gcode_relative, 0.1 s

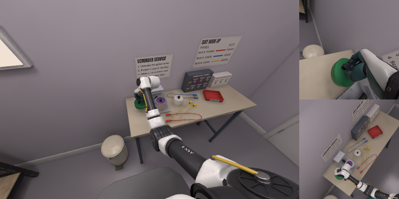R 621 -99 122, -1 -1 -100, 77 64 -1, 10, tips 15 33 124, 20 59 125, 4 58 125, -13 57 122, -28 55 110. Base. Camera 77 -23 659, 69 -19 -69, -27 -96 0

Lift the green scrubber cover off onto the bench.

G91 G1 X0.0 Y-0.1 Z-14.5 A0.0 B0.0 C0.0 S0.0
